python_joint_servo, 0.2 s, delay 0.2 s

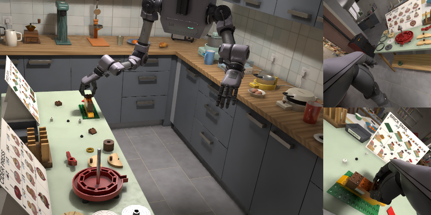R joints -3 8 98 -20 -70 51, 444 -390 944, 0 0 -100, 70 -72 0, 25, tips 14 25 125, 22 65 125, 5 65 125, -12 43 56, -28 40 51. L joints 31 27 97 27 -90 3, 593 425 1179, 0 0 -100, -100 0 0, 96, tips 15 12 123, 26 -105 124, 5 -106 125, -16 -106 122, -40 -102 103. Torso joints 794. Base. Camera 2008 699 1730, -85 -34 -40, -41 91 10
right.servo_j([-0.052, 0.144, 1.707, -0.341, -1.225, 0.887])
right.gripper.move(0.025)
right.move_thumb(0.014, 0.025, 0.125)
right.move_index(0.022, 0.065, 0.125)
right.move_middle(0.005, 0.065, 0.125)
right.move_ring(-0.012, 0.043, 0.056)
right.move_little(-0.028, 0.040, 0.051)
left.servo_j([0.534, 0.476, 1.693, 0.472, -1.567, 0.056])
left.gripper.move(0.096)
left.move_thumb(0.015, 0.012, 0.123)
left.move_index(0.026, -0.105, 0.124)
left.move_middle(0.005, -0.106, 0.125)
left.move_ring(-0.016, -0.106, 0.122)
left.move_little(-0.040, -0.102, 0.103)
torso.move(0.794)
base.move(0.000, 0.000, 0.000)

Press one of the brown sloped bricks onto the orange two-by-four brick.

right.servo_j([-0.053, 0.141, 1.703, -0.346, -1.219, 0.889])
right.gripper.move(0.010)
right.move_thumb(0.020, 0.068, 0.106)
right.move_index(0.020, 0.045, 0.117)
right.move_middle(0.005, 0.046, 0.116)
right.move_little(-0.027, 0.039, 0.051)
